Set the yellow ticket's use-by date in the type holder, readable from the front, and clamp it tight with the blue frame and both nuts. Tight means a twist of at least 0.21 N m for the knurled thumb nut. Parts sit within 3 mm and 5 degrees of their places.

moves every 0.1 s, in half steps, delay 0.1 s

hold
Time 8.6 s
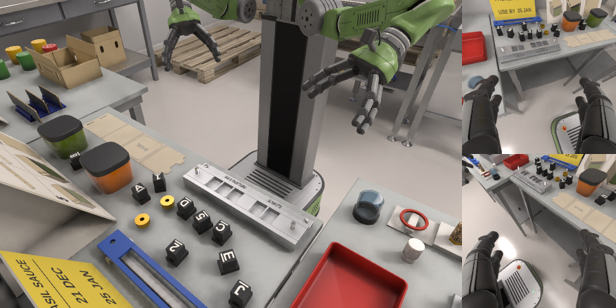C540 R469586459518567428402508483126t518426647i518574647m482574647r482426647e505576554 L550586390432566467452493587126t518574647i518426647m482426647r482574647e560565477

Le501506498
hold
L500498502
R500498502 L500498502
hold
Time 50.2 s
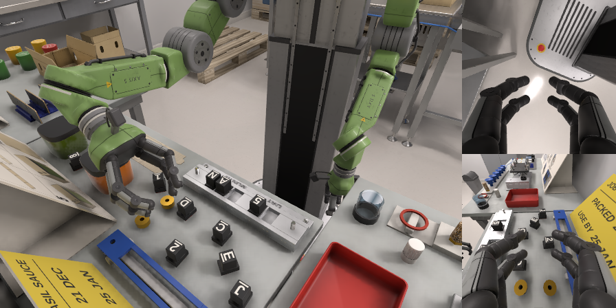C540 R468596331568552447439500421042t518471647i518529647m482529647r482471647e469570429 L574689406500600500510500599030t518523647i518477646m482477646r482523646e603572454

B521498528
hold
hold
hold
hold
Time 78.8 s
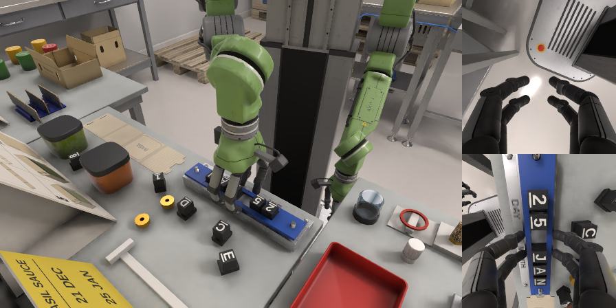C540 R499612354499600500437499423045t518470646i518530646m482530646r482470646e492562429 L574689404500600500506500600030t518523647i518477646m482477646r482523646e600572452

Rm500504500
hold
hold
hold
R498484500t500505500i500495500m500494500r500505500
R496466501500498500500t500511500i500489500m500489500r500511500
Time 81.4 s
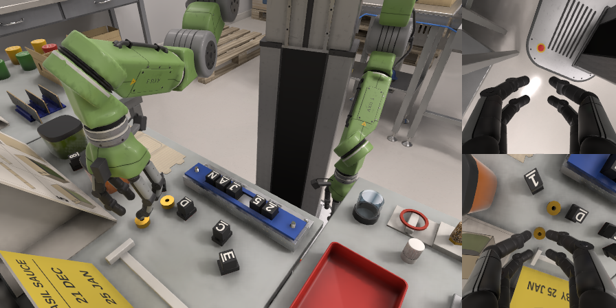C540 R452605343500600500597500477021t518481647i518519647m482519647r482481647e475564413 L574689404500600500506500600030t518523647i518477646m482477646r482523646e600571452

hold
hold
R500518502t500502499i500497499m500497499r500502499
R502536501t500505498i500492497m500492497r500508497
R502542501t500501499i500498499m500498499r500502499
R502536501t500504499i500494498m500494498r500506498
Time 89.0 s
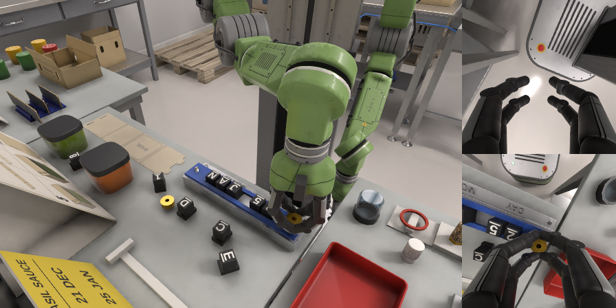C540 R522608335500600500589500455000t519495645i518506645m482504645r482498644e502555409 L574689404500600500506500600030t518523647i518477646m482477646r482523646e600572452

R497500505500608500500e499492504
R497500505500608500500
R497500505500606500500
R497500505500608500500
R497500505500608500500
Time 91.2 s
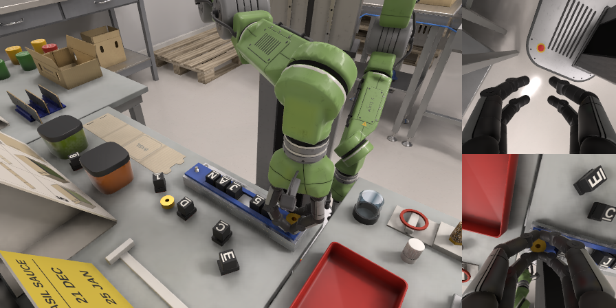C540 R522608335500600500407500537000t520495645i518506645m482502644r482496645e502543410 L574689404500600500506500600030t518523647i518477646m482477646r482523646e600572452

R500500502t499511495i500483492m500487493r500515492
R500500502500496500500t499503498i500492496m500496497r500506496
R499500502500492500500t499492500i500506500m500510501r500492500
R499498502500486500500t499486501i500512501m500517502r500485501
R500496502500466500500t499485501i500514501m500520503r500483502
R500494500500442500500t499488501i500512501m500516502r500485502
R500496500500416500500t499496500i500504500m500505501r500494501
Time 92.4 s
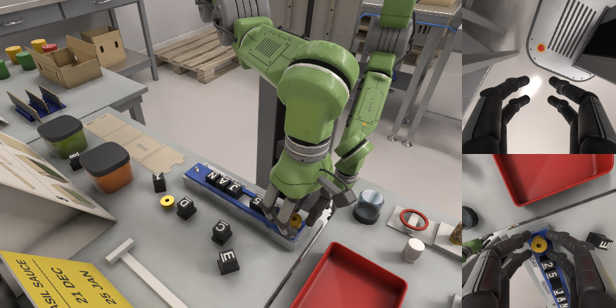C540 R522607335500600500428500430021t518481646i518519646m482519647r482481647e502548409 L574689404500600500506500600030t518523647i518477646m482477646r482523646e600572452

R499500502500388500500m500499500
R500498500500388500500
R498498500500386500500
R499498502500386500500
R499498502500388500500e501522498 Le500498500
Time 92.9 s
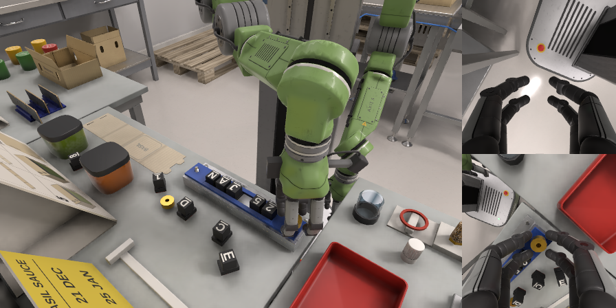C540 R522607335500600500514500401020t518482646i518518646m482518647r482482647e502551409 L574689404500600500506500600030t518523647i518477646m482477646r482523646e600572452

R500500502500388500500
R500500502500386500500
R499498502500388500500
R499498502500388500500
R499498502500388502500
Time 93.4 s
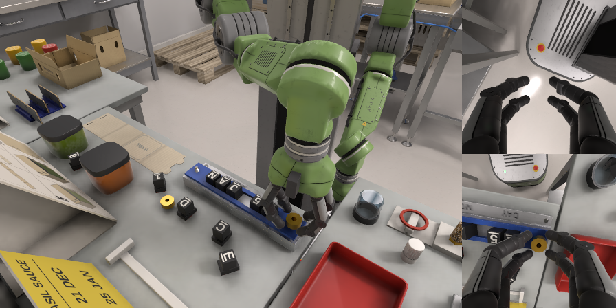C540 R522607335500600500596500472020t518482646i518518646m482518647r482482647e502556408 L574689404500600500506500600030t518523647i518477646m482477646r482523646e600572452

R500498500500388500500
R500500502500388500500
R499500502500386500500
R499498502500386500500
R499500502500388500500
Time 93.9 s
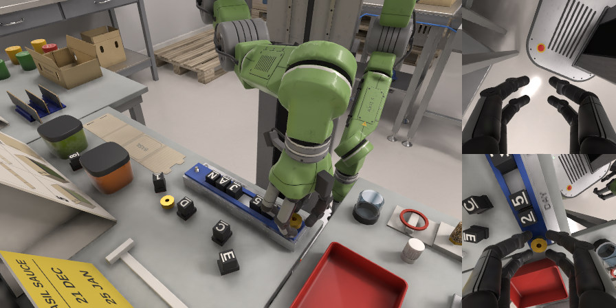C540 R522607335500600500573500569020t518482646i518518646m482518647r482482647e503559407 L574689404500600500506500600030t518523647i518477646m482477646r482523646e600572452

R499502502498388500500
R500502502498388500500
R500502502500388500500
R499500502500388500500
R499498502500396500500
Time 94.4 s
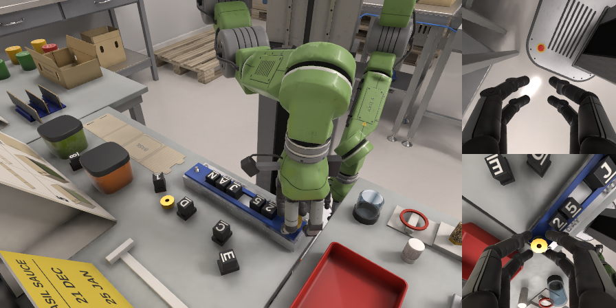C540 R522608335500600500488500599020t518482646i518518646m482518647r482482647e503562407 L574689404500600500506500600030t518523647i518477646m482477646r482523646e600572452

R499498502500434500500
Re501512498 Le500498500
R499500502500496500500
hold
hold
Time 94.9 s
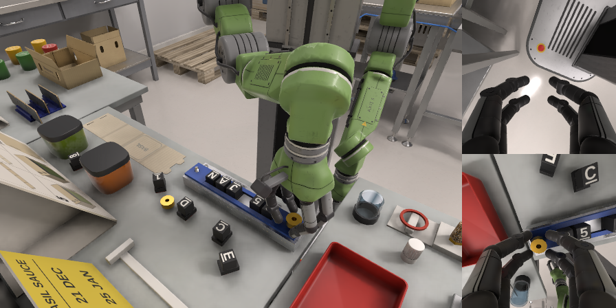C540 R522608335500600500441500581020t518482646i518518646m482518647r482482647e503565407 L574689404500600500506500600030t518523647i518477646m482477646r482523646e600572452

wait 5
Rt500504500i500496500m500495500r500505500
hold
Rt500504500i500496500m500495500r500505500
Rt500504500i500496500m500495500r500505500
Rt500504500i500496500m500495500r500505500
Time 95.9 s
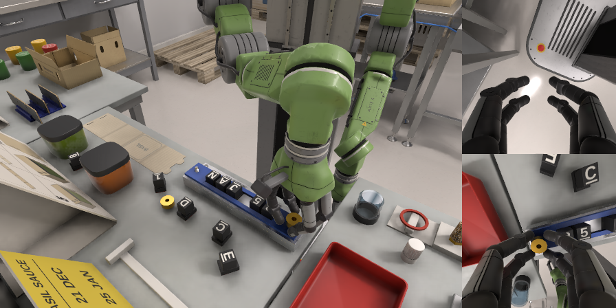C540 R522608335500600500441500581012t518486646i518515646m482513647r482486647e503565406 L574689404500600500506500600030t518523647i518477646m482477646r482523646e600572452

Rt500504500i500496500m500495500r500505500
Rt500504500i500496500m500495500r500505500
Rt500504500i500496500m500494499r500501499
Rt500505500i500495500r500500499
Rt500505500i500501500m500495499
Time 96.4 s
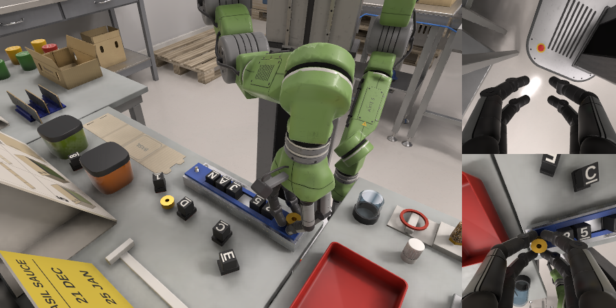C540 R522608335500600500441500581003t518491647i518510647m482508647r482490647e503565406 L574689404500600500506500600030t518523647i518477646m482477646r482523646e600572452

Rt500503499i500495498m500494498r500507498
Rt500507496i500488494m500487494r500515494
Rt500511493i500481490m500480489r500521490
R499498502t500513493i500480490m500479489r500521490
R499498502498524500500
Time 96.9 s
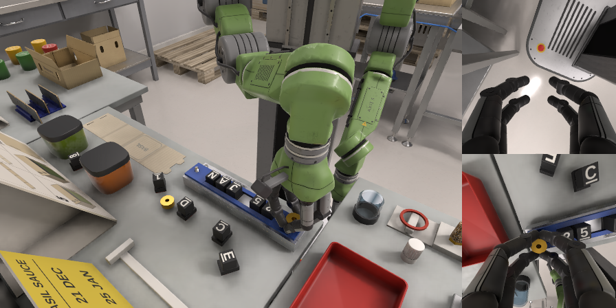C540 R522608335500600500441500581000t519494646i518507645m482505646r482493646e503565407 L574689404500600500506500600030t518523647i518477646m482477646r482523646e600572452

R499496502498568500500
R499496502500600500500
R499498502500610500500
R498498500500610500500
R498496500500610500500
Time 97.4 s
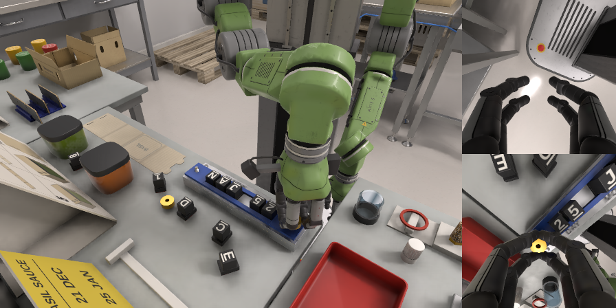C540 R522608335500600500500500600000t519495645i518506645m482503645r482496645e503563407 L574689404500600500506500600030t518523647i518477646m482477646r482523646e600572452

R496496501500610500500
R497498503500610500500m500483490e499492502 Le500498500
R497498503498612500500
R497498503500610500500
R497496503500610500500
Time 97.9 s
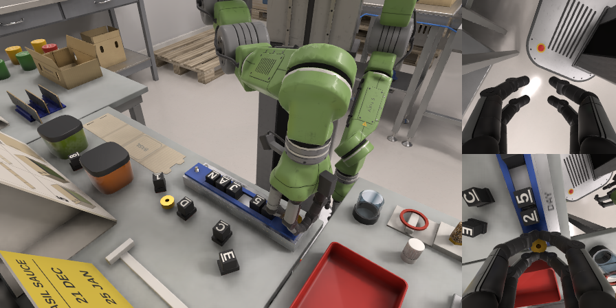C540 R523608335500600500590500543000t519495645i518506645m482503645r482497645e502559408 L574689404500600500506500600030t518523647i518477646m482477646r482523646e600572452

R497496503500610500500
R499496504500610500500
R497496505500610500500e499488502
R499496504500610500500
R499496504500612500500
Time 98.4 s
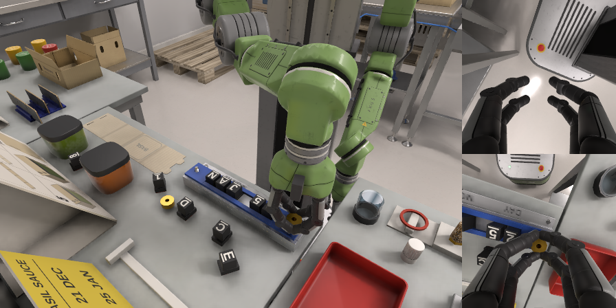C540 R522608335500600500584500446000t519495645i518506645m482504646r482498645e502555409 L574689404500600500506500600030t518523647i518477646m482477646r482523646e600571452

R499496504500612500500
R499496504498610500500
R499496504498610500500e499488502
R499496504500610498500
R499496504500610498500
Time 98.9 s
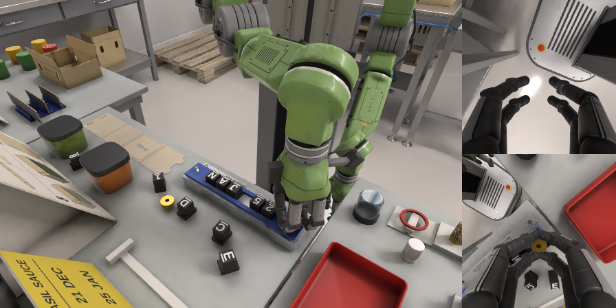C540 R522608335500600500498500400000t519495645i518506645m482504646r482498645e502551409 L574689404500600500506500600030t518523647i518477646m482477646r482523646e600571452

R499496504500610500500
R499496504500610500500
R499496504500610500500e500486502
R499496504500610500500
R501496504500610500500
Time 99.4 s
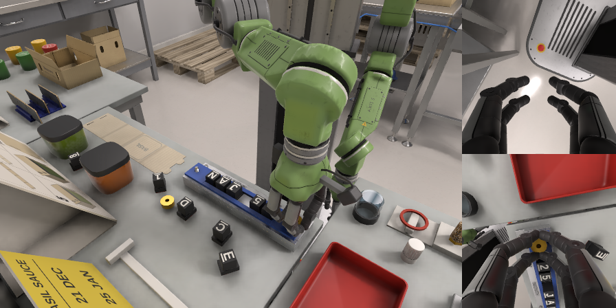C540 R522608335500600500414500449000t520495645i518506645m482503645r482497645e502546409 L574689404500600500506500600030t518523647i518477646m482477646r482523646e600571452

R500496502498612500500
R500496502498610500500
R500496502500586500500m500483491e500492500
R500496502500542500500
Rt499509495i500485493m500486492r500513493
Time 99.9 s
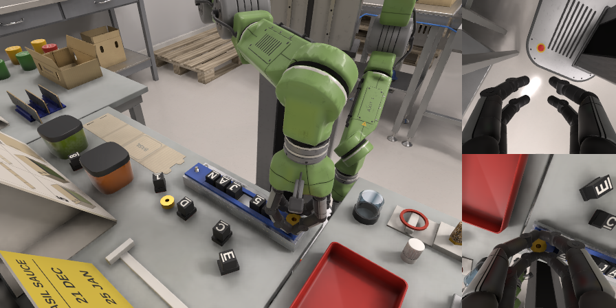C540 R522608335500600500406500535000t520495645i518506645m482503645r482497645e502543409 L574689404500600500506500600030t518523647i518477646m482477646r482523646e600572452

Rt499507497i500488495m500489494r500510495
Rm500488494
hold
Rm500489494
Rt499503497i500493496m500495496r500505497
R499496502500498500500t499494500i500503499m500506500r500494500
R499494502500494500500t499488501i500511501m500514502r500486502
R500492502500488500500t499488501i500512501m500516502r500485502
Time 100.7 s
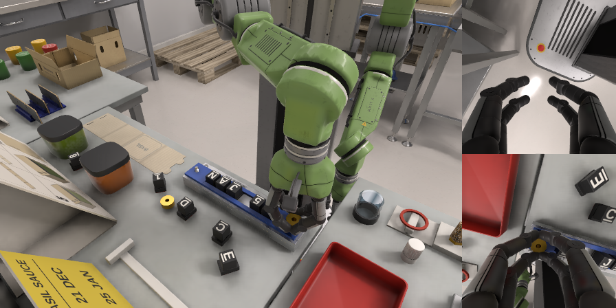C540 R522608335500600500406500535000t519492645i518508645m482504645r482495645e502543409 L574689404500600500506500600030t518523647i518477646m482477646r482523646e600572452

R500494502500466500500t499489501i500511501m500515502r500485502
R499498502500442500500t500496500i500505500m500507500r500492500
R499498502500416500500t500499500i500501500m500501500r500498500
R499500502500396500500t500502500r500502500
R499500502500388500500
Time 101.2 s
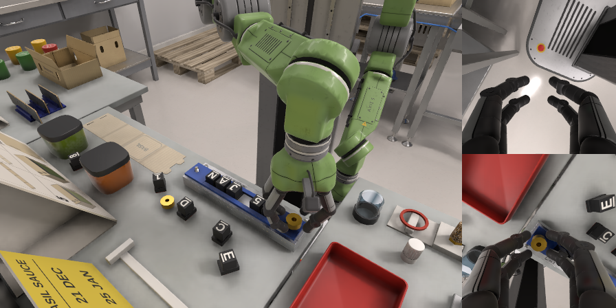C540 R522607335500600500400500495023t518480646i518519646m482520647r482480646e502544409 L574689404500600500506500600030t518523647i518477646m482477646r482523646e600572452

R499500502500388500500
R500498502500388500500
R499498502500388500500
R498498500500386500500
R499500502500386500500
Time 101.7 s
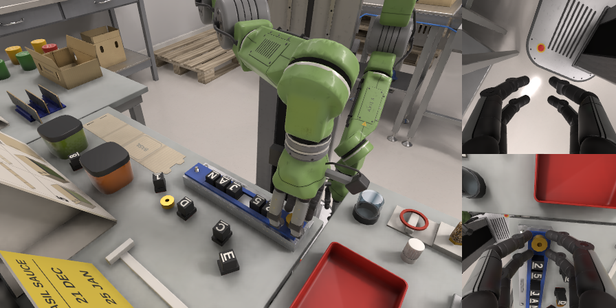C540 R522607335500600500454499411020t518482646i518518646m482518647r482482647e502548409 L574689404500600500506500600030t518523647i518477646m482477646r482523646e600572452

R500498502500386500500
R499500502500388500500
R499500502500388500500
R499498502500386500500
R500498500500386500500
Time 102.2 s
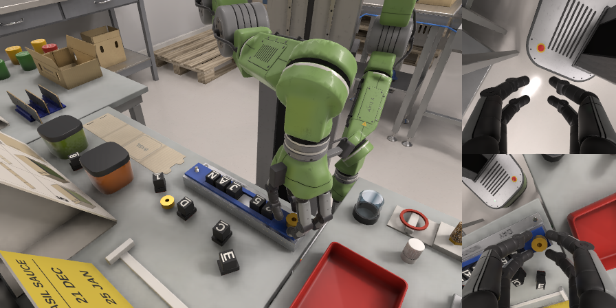C540 R522607335500600500554500416020t518482646i518518646m482518647r482482647e502552409 L574689404500600500506500600030t518523647i518477646m482477646r482523646e600572452

R498500500500388502500
R499498502500388502500
R500498502500388500500
R500498502500386500500
R499500502500386500500
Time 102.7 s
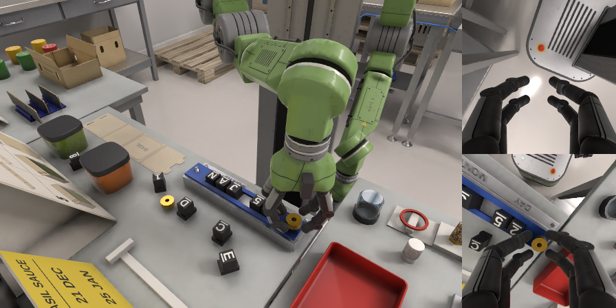C540 R522607335500600500600500504020t518482646i518518646m482518647r482482647e502555409 L574689404500600500506500600030t518523647i518477646m482477646r482523646e600572452

R499500502500388500500
R499500502500388500500
R499500502500388500500
R500500502500388500500
R500502502500386500500
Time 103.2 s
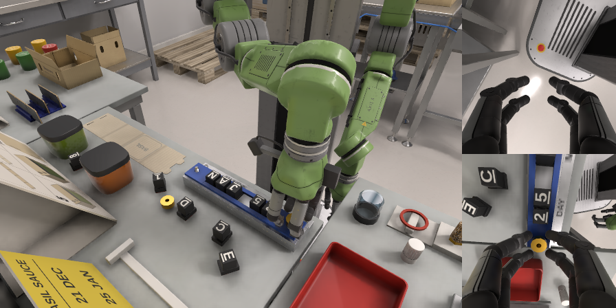C540 R522607335500600500537500593020t518482646i518518646m482518647r482482647e503560408 L574689404500600500506500600030t518523647i518477646m482477646r482523646e600572452

R499502502498386500500
R499502502500386500500
R499498502500394500500
R498498500500434500500
R499500502500476500500
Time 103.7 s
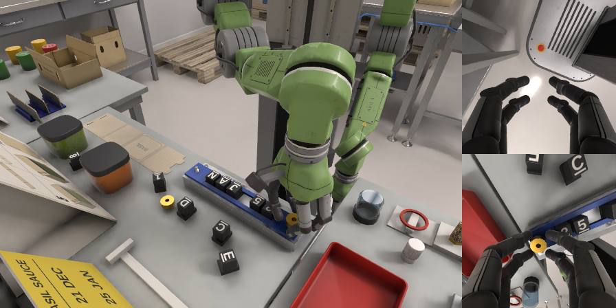C540 R522608335500600500443500582020t518482646i518518646m482518647r482482647e503563407 L574689404500600500506500600030t518523647i518477646m482477646r482523646e600572452

R500500502
R500498502
hold
hold
Rt500505500i500496500m500495500r500505500
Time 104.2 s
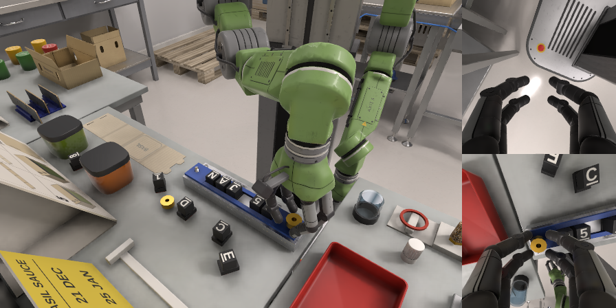C540 R522608335500600500439500580020t518482646i518518646m482518647r482482647e503563407 L574689404500600500506500600030t518523647i518477646m482477646r482523646e600572452

hold
Rt500505500i500495500m500495500r500505500
Rt500505500i500495500m500495500r500505500
Rt500505500i500495500m500495500r500505500
Rt500505500i500495500m500495500r500505500
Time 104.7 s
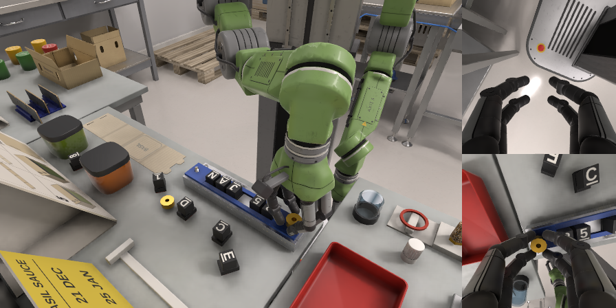C540 R522608335500600500440500580007t518489647i518512646m482511647r482489647e503563407 L574689404500600500506500600030t518523647i518477646m482477646r482523646e600572452

Rt500505500i500495500m500495500r500506500
Rt500506500i500495500m500494500r500501500
Rt500503499i500497499m500496498r500504498
Rt500507496i500490495m500490495r500511494
Rt500511493i500483491m500483490r500519490
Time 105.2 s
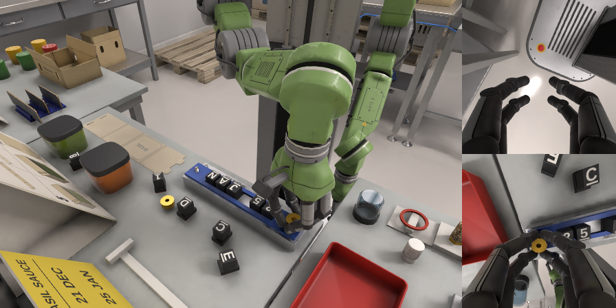C540 R522608335500600500440500580000t519493647i518508647m482507646r482491647e503563407 L574689404500600500506500600030t518523647i518477646m482477646r482523646e600572452

Rt500514493i500480490m500481490r500522490
R499498502498524500500
R499496502498568500500i500482491r500519491
R499498502500600498500
R499498502500610498500
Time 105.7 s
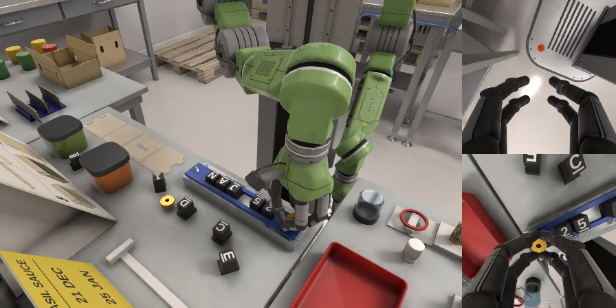C540 R522608335500600500478500598000t519495646i518507646m482506645r482494646e503561408 L574689404500600500506500600030t518523647i518477646m482477646r482523646e600572452

R499498502500612500500
R499498502500612500500
R499498502500612500500
R499498502500612500500
R499498502500612500500
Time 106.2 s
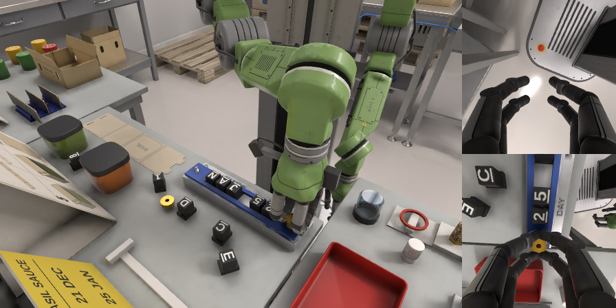C540 R522608335500600500572500569000t519495646i518507646m482506645r482494646e502557409 L574689404500600500506500600030t518523647i518477646m482477646r482523646e600572452

R499498502500612500500
R499498502500610500500e500490500
R497498503500610500500
R497498503500612500500
R499498502500612498500
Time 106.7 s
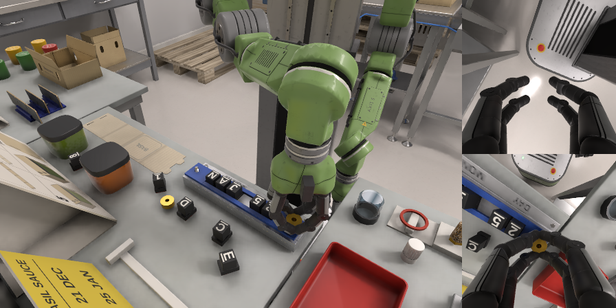C540 R522608335500600500599500484000t519495646i518507646m482506646r482495646e502554409 L574689404500600500506500600030t518523647i518477646m482477646r482523646e600572452

R499498502500612498500
R499498504500612500500
R499498504500612500500
R499498502500612500500
R499498502500612500500e499488502
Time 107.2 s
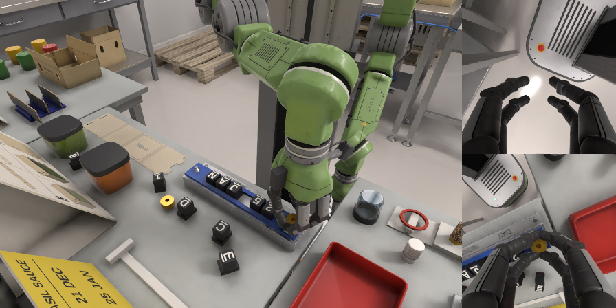C540 R522608335500600500537500407000t519495646i518507646m482506646r482495646e502549409 L574689404500600500506500600030t518523647i518477646m482477646r482523646e600572452

R499498504500612500500
R499498504498610500500
R499498502498612500500
R499498502500612498500e498494500
R499498502500612498500
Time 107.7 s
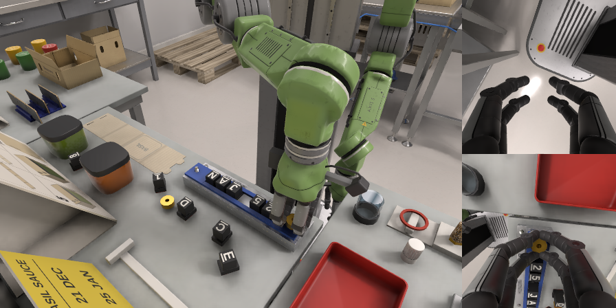C540 R522608335499600500439500421000t519495646i518507646m482506646r482495646e502545409 L574689404500600500506500600030t518523647i518477646m482477646r482523646e600572452

R499498502500612500500e500502502 Le500500502
R499498502500612500500e500502502
R499498502500610500500
R499498502500612500500e500500502 Le500498498
R499498502500588500500
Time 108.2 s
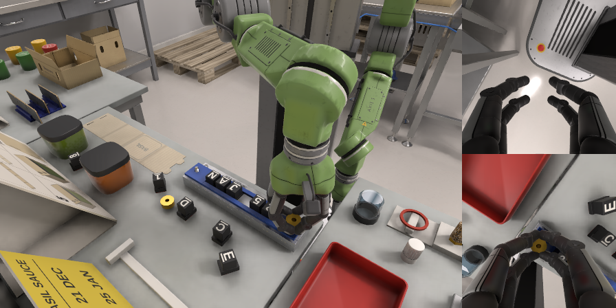C540 R522608335500600500402500522000t519495646i518507646m482506646r482495646e502544409 L574689404500600500506500600030t518523647i518477646m482477646r482523646e600572452

R499498502500544500500
hold
hold
hold
R499498502498498500500t499506496i500489494m500489494r500511494
R499496502498494500500t499495500i500501499m500502499r500498499
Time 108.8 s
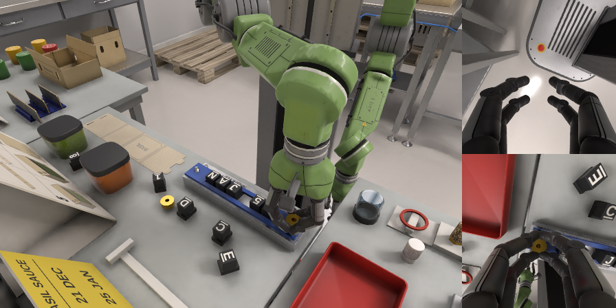C540 R522608335500600500408500540000t519495646i518507646m482506646r482494646e502544409 L574689404500600500506500600030t518523647i518477646m482477646r482523646e600572452

R499496502500486500500t499488501i500510501m500511501r500489501
R500494502500464500500t499487501i500512501m500512501r500488501
R500492502500440500500t499488501i500512501m500513502r500488501
R499496502500416500500t500495500i500506501m500506501
R499500502500396500500t500499500i500501500r500498500
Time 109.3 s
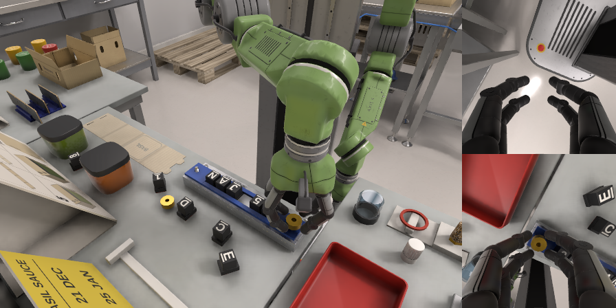C540 R522607335500600500400500498023t518480647i518519647m482518647r482481647e502545409 L574689404500600500506500600030t518523647i518477646m482477646r482523646e600572452

R499500502500388500500t500502500r500501500
R500498502500386500500m500499500
R499500502500386500500
R499500502500386500500
R499500502500386500500
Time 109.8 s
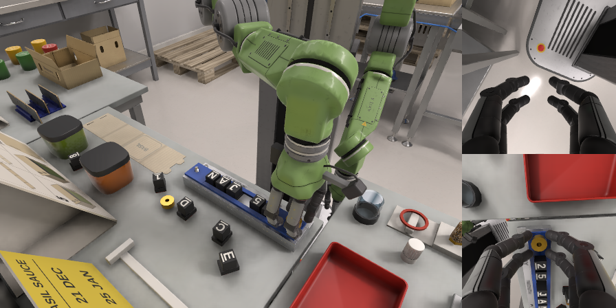C540 R522607335500600500443500418020t518482647i518518646m482518647r482482647e502548409 L574689404500600500506500600030t518523647i518477646m482477646r482523646e600572452

R500498502500386500500
R498498500500386500500
R499500502500386500500
R499500502500386500500
R500498502500384500500
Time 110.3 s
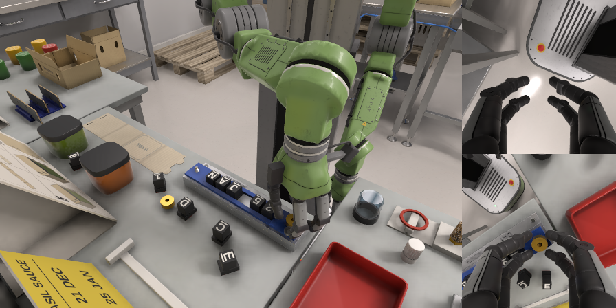C540 R522607335500600500543500410020t518482647i518518646m482518647r482482647e502552409 L574689404500600500506500600030t518523647i518477646m482477646r482523646e600572452

R500498500500386500500
R500498500500386500500
R499498502500386500500
R499500502500386500500
R499500502500386500500
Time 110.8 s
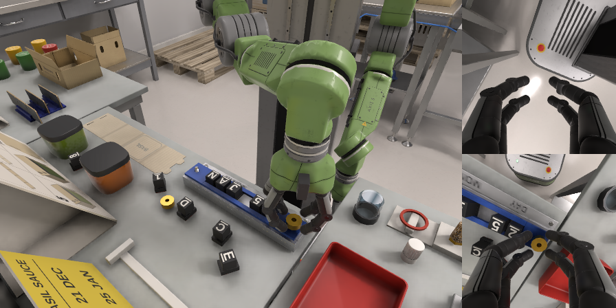C540 R522607335500600500600500504020t518482647i518518646m482518647r482482647e502557408 L574689404500600500506500600030t518523647i518477646m482477646r482523646e600572452

R499498502500386500500
R500498502498386500500
R499500502498386500500
R500500502500386500500
R499502502500386502500
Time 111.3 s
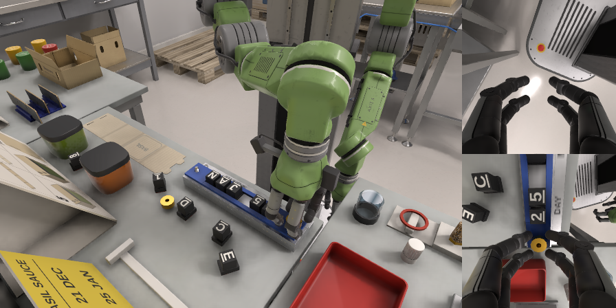C540 R522607335500600500555500584020t518482647i518518646m482518647r482482647e502560408 L574689404500600500506500600030t518523647i518477646m482477646r482523646e600572452

R499502502500386500500
R499502502500386500500
R500500500498386500500
R500500502500394500500
R499500502500432500500
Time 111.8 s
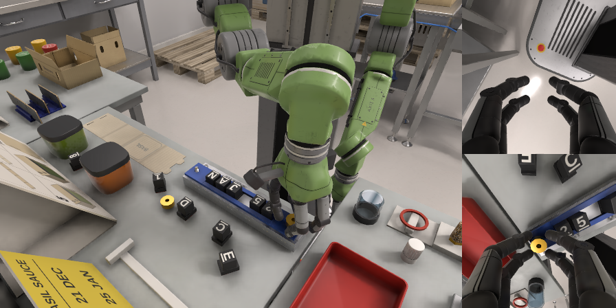C540 R522608335500600500447500585020t518482647i518518646m482518647r482482647e503564407 L574689404500600500506500600030t518523647i518477646m482477646r482523646e600572452

hold
R499500502500496500500
hold
hold
Rt500503500i500498500m500497500r500503500
Rt500505500i500495500m500495500r500505500
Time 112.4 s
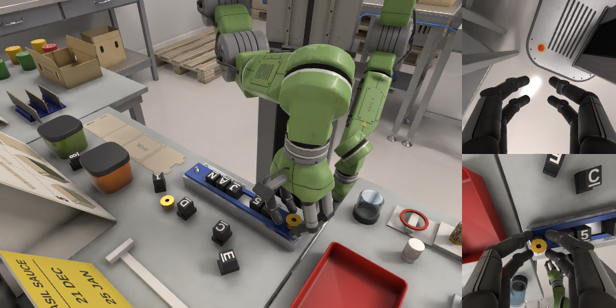C540 R522608335500600500438500578020t518482647i518518646m482518647r482482647e503564407 L574689404500600500506500600030t518523647i518477646m482477646r482523646e600572452

Rt500505500m500495500r500505500
Rt500505500i500495500m500495500r500505500
Rt500505500i500495500m500495500r500505500
Rt500505500i500495500m500495500r500505500
Rt500505500i500495500m500494500r500506500
